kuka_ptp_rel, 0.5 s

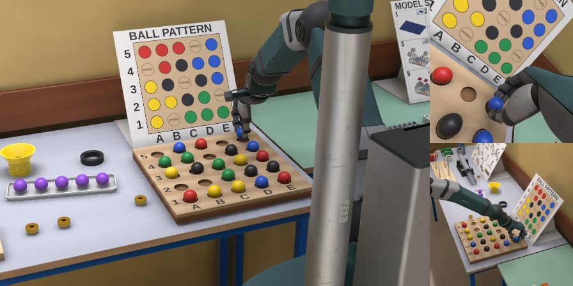R joints 12 41 87 14 0, 722 -125 813, 3 0 -100, 98 -21 3, 23, tips 15 28 125, 24 67 126, 6 66 125. Torso joints 485. Base. Camera -686 645 1570, 80 -40 -44, -44 -90 1

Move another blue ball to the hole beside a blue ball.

PTP_REL {A1 0.05, A2 0.80, A3 -0.03, A4 -0.75, A5 -0.03}
GRIP(8.4)
SET_thumb({thumb_x 0.1, thumb_y -1.5, thumb_z 0.6})
SET_index({index_x 0.8, index_y 1.1, index_z 0.1})
